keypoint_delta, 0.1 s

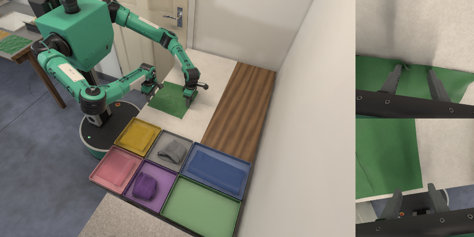R -166 943 899, 0 100 0, -42 0 -91, 49. L 74 991 906, -3 100 -8, -42 -9 -90, 50. Base. Camera 1013, 0 79 61, 100 0 0

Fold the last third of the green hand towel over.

R500500500500500500500500500 L502502488 B500500500
